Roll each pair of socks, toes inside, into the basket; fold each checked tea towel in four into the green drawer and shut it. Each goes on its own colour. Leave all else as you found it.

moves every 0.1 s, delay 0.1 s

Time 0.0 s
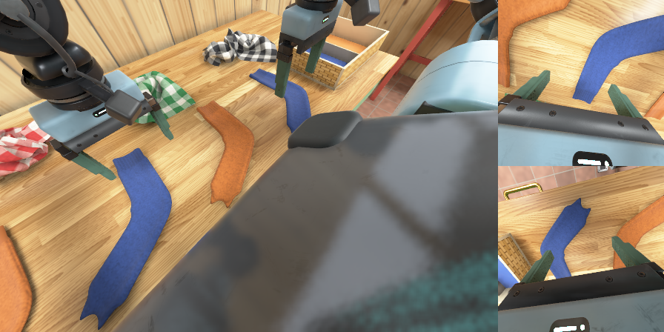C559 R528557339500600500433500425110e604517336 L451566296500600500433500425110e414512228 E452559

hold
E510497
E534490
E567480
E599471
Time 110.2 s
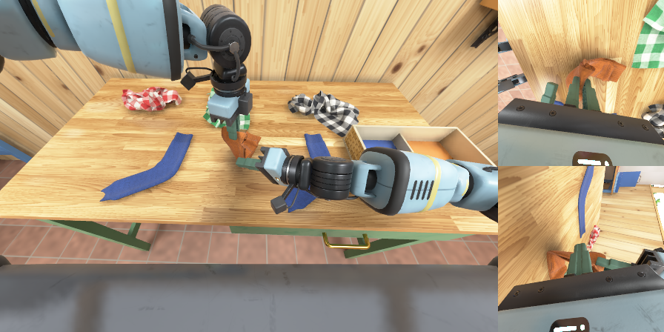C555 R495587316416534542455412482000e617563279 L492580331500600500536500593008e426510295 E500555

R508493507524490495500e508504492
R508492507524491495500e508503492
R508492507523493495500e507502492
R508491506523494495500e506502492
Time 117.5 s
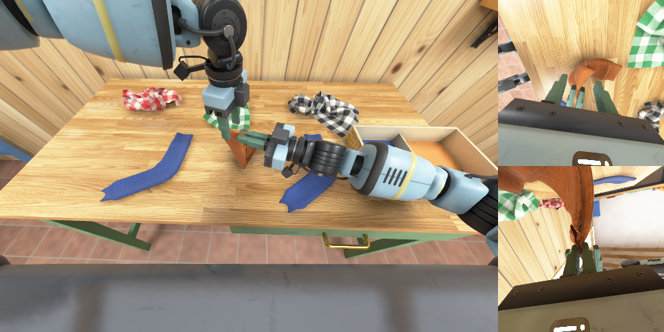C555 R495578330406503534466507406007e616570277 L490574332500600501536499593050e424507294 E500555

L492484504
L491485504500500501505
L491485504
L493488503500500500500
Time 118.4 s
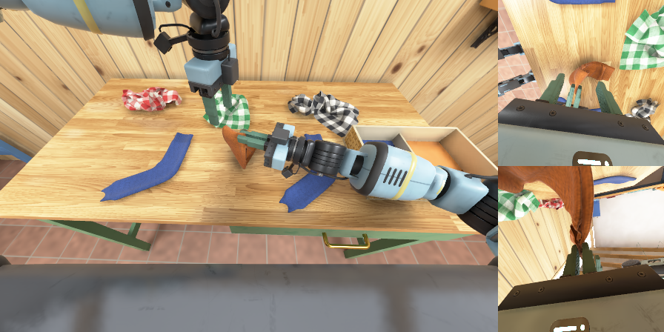C555 R495578330406503534466507406007e616570277 L485565334500600500536500593060e421504291 E500555

R500500500476501509500
R500500500472501510500
R500500501471501511500
R500500500471501511500
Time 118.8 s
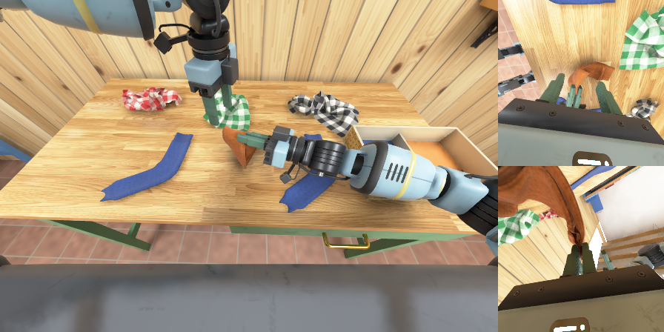C555 R495578330406503535466471411007e616570277 L485565334500600500536500593060e421504291 E500555

R500500500472501511500
R500500500471501511500
R500501500471500511500
R500500500472500511500
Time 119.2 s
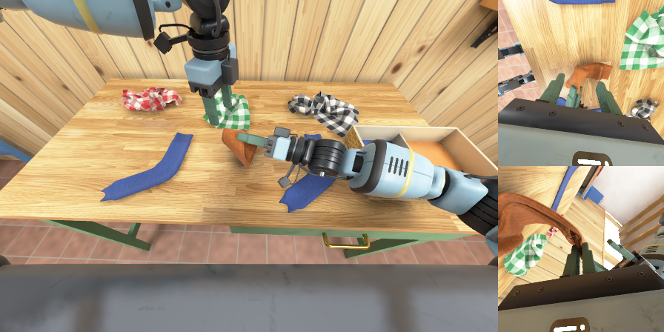C555 R495578330406503535473431433007e616571277 L485565334500600500536500593060e421504291 E500555

R500499501472501511500
R500500500471501510500
R500500500471501510500
R500500500471501511500
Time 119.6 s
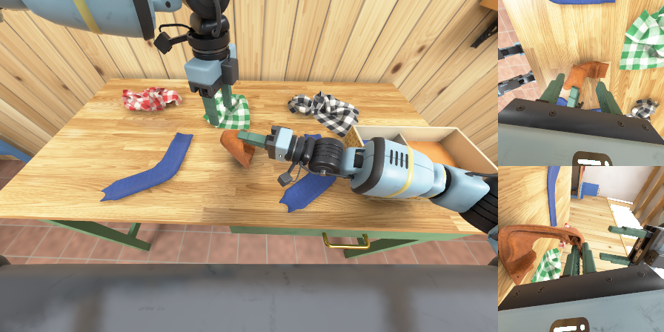C555 R495578330406503535486406469007e616569277 L485565334500600500536500593060e421504291 E500555

R499500500472501511500
R499500500472501511500e500493503
R500500500471501511500e501490504
R501500500471501510500
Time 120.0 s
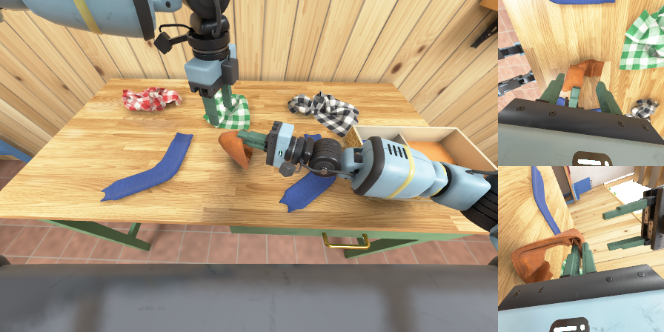C555 R495579330406502535502401512007e616568278 L485565334500600500536500593060e421504291 E500555

R500500499471501510500e501488505
R500499501472501511500e500487505
R501500501472501511500e500489504
R500500501471501511500
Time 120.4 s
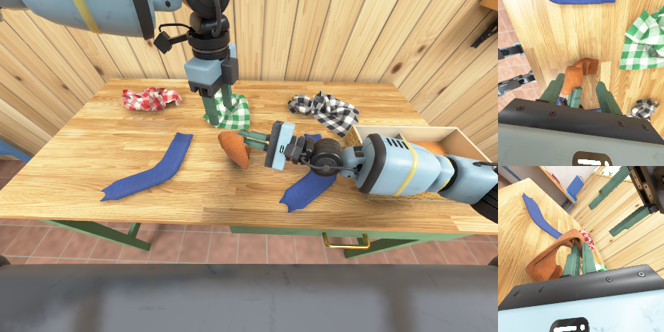C555 R495578330406503535517417552007e616563280 L485565334500600500536500593060e421504291 E500555

R500501500471501511500
R500500500471501511500
R500500499472501511500e500492502
R500499499471501511500e500492503
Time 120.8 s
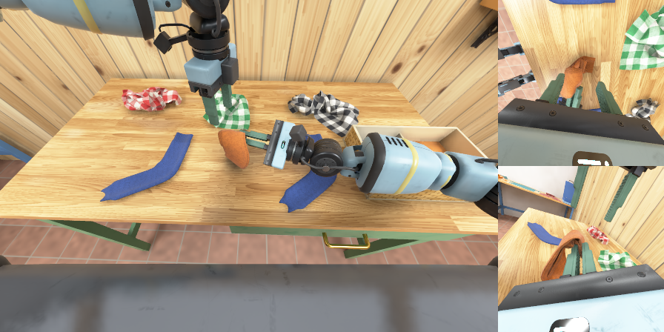C555 R495578330407503536530450582007e616561280 L485565334500600500536500593060e421504291 E500555

R499499499471500511500e500496502
R500501500471500510500e500499501
R500500501471501510500e500497500
R500500500471501511500e500498500
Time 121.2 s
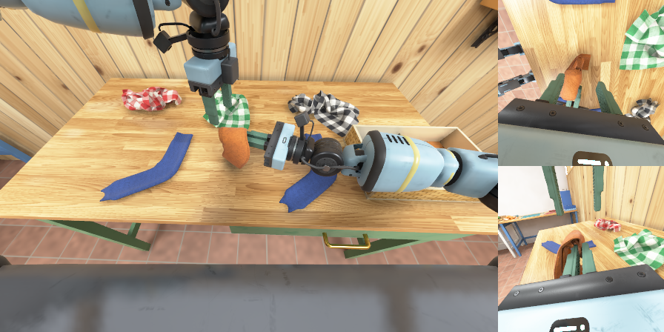C555 R495578330406503535535494594007e616558281 L485564334500600500536500593060e421504291 E500555

R500499500474501510500e500498501
R500501500483501506500e500499500
Re500499500
hold
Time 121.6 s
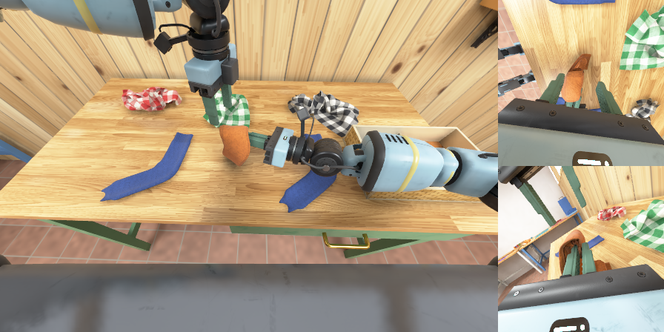C555 R495579330407503535535527590007e616558282 L485565334500600500536500593060e421504291 E500555

hold
hold
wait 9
R500500500498500501500
R500500500487500505500
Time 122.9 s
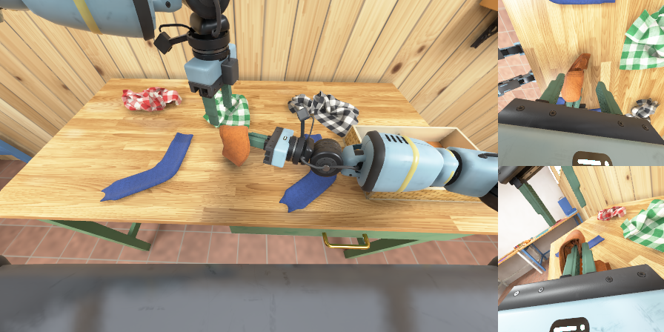C555 R495578330407503535535527590007e616558282 L485565334500600500536500593060e421504291 E500555

R500500500476501509500
R500500500472501511500
R500500500471501511500
R500500500470501511500e500496501
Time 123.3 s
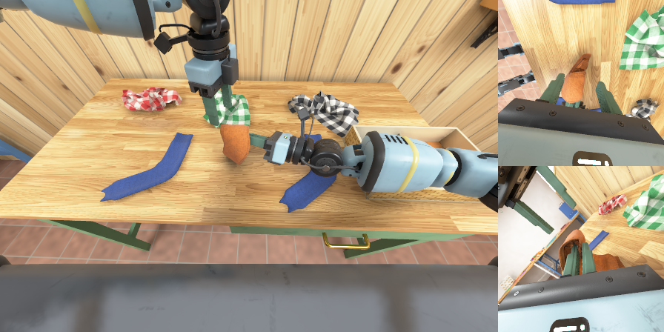C555 R495578330406503535531556577007e616558282 L485565334500600500536500593060e421504291 E500555

R500500500470501511500e500495502
R500500500471501511500e500497501
R500500500470501511500e500499500
R501499500470501511500e500498500
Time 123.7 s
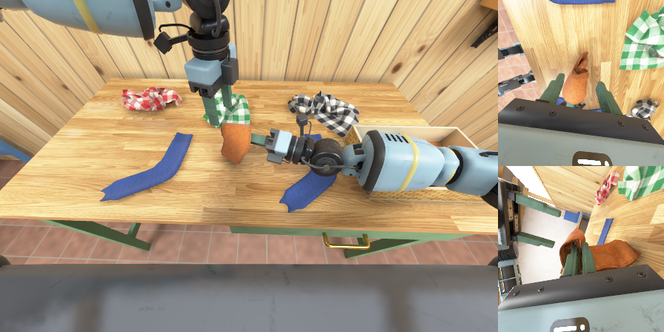C555 R495578330406503535520587544007e616557282 L485565334500600500536500593060e421504291 E500555

R501501499470501511500e500499500
R500501500471501511500e500499500
R500500500471501511500e500499501
R500500500470501511500e500499500
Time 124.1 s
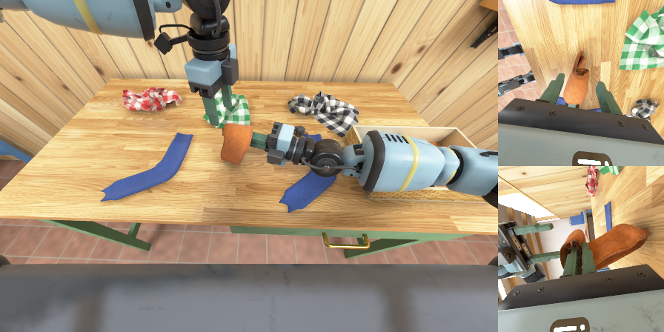C555 R496579330406504535504600502007e616557282 L485565334500600500536500593060e421504291 E500555

R500499500470501511500
R500498500471501512500
R500500499471501511500
R500500500471501511500
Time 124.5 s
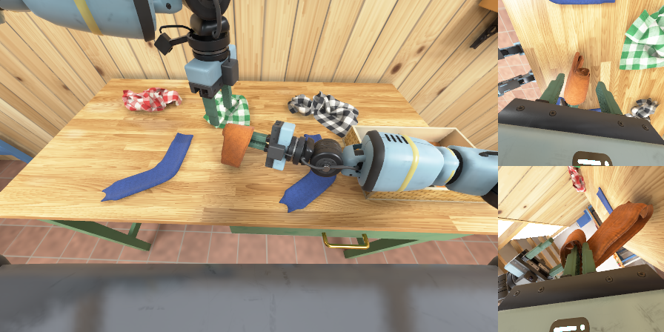C555 R496579330406503535488590458007e616557282 L485565334500600500536500593060e421504292 E500555

R500500500470501511500
R500500500470501511500e499497502
R499500500470501511500e499496502
R499500501470501511500e499499502
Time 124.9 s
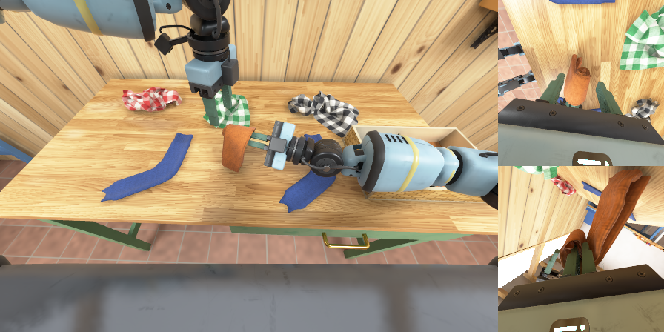C555 R496578330406503535474560425007e616557282 L485565334500600500536500593060e421504291 E500555

R500500501473501511500e499500501
R500500500483500507500
R500499500494500502500
hold
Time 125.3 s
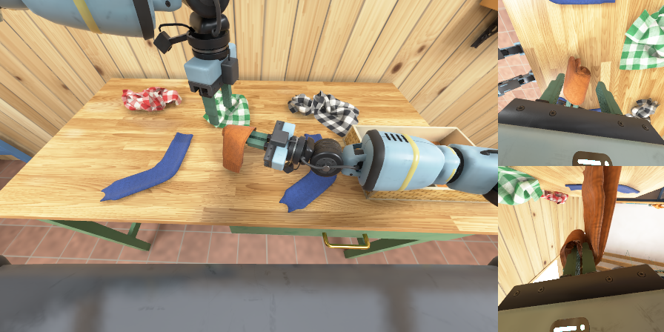C555 R495578330406503535467525409007e616556282 L485565334500600500536500593060e421504291 E500555

hold
hold
hold
hold
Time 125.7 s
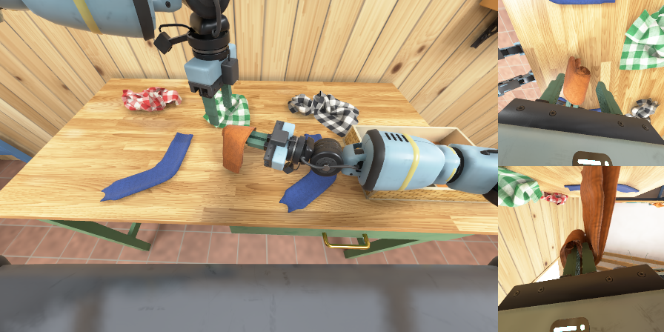C555 R495578330406503535467524409007e616556282 L485565334500600500536500593060e421504291 E500555

hold
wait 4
R500500500482501507500
R500500500466501513500
R500500500472501511500
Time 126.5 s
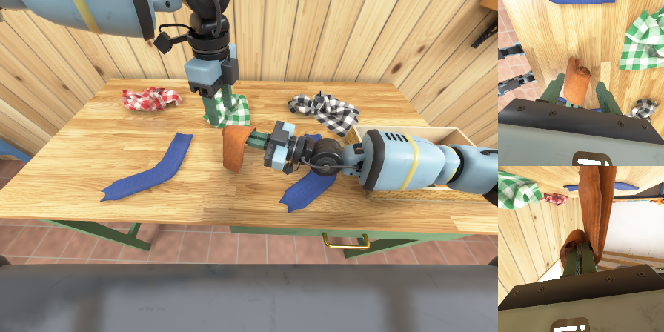C555 R495578330406503535466514407007e616556282 L485565334500600500536500593060e421504291 E500555

R500500500486501505500
R498500500492501502500e500513496
R496500500493501502500e499536488
R500500500493500503500e498552480
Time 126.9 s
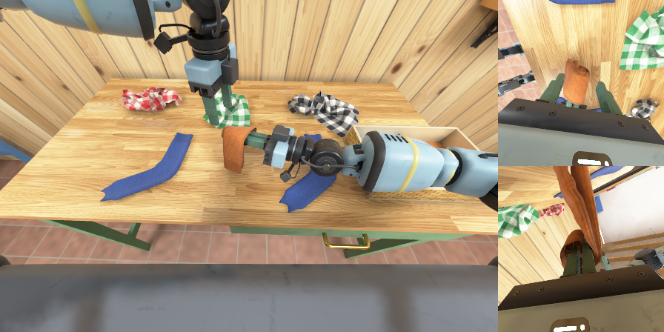C555 R495578330407504535465483408007e616559281 L485565334500600500536500593060e421504291 E500555

R504500499494499503500e499539482
R504500501494500503500e500515492
R500499500494500503500
R499500500494500503500
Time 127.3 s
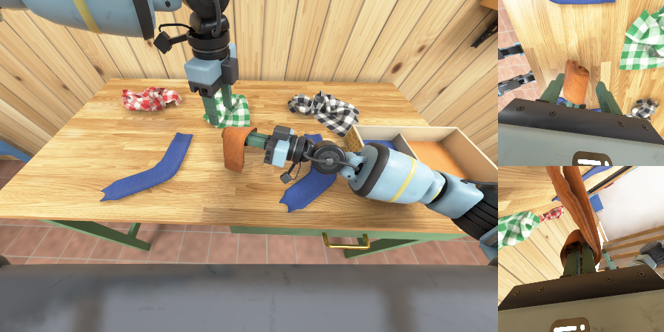C555 R496578330406503535466472410007e615574275 L485565334500600500536500593060e421504291 E500555

R500500500493500503500
R500500500493500502500
R500499500494501502500
R500500500492501503500
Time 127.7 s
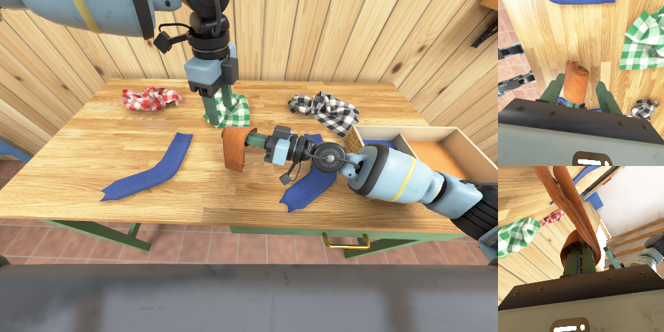C555 R495578330406503534467462413007e615574275 L485565334500600500536500593060e421504291 E500555

R500500500481501507500
R500500499466501513500
R500500499459501516500
R500500500457501516500
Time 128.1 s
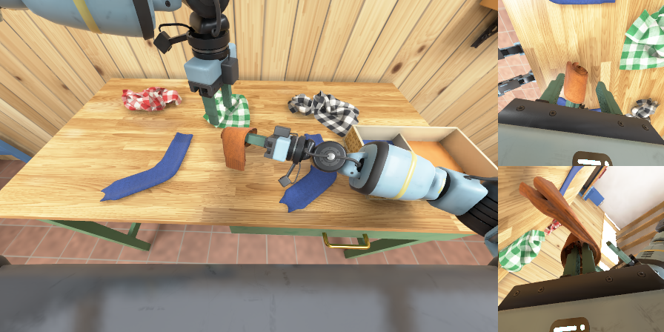C555 R495578330406503535472435429007e616571276 L485565334500600500536500593060e421504291 E500555

R500500500457501516500
R500500500457501516500
R499500500457502516500
R499500501457502516500
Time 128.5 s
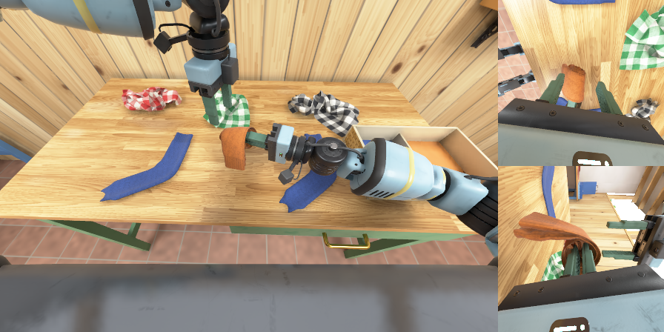C555 R495578330406503535492401485006e616571276 L485565334500600500536500593060e421504291 E500555

R500501500457501517500
R500500500457501517500
R500500500456501516500
R500500500457501516500
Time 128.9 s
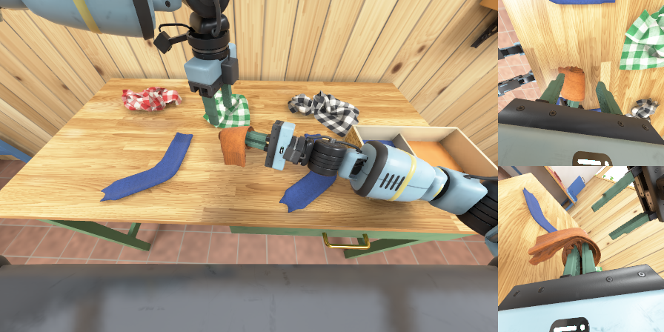C555 R495578330406502535516414548006e616571276 L485565334500600500536500593060e421504291 E500555

R501500501457502516500e501493502
R500500501457502516500e501489504
R500500501458502516500e501487506
R501502501461502514500e501485506
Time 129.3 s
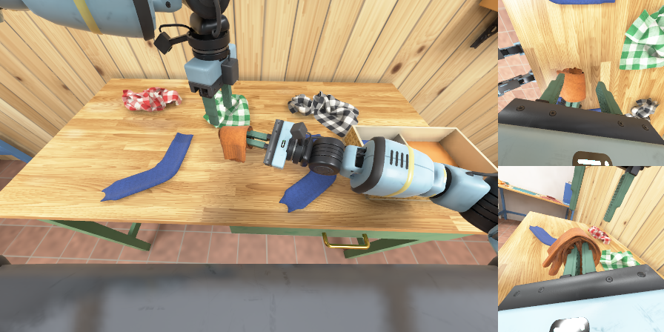C555 R495578330406503535530455584006e616569278 L485565334500600500536500593060e421504291 E500555

R501500501475501509500e501487505
R500499500491500503500
hold
hold
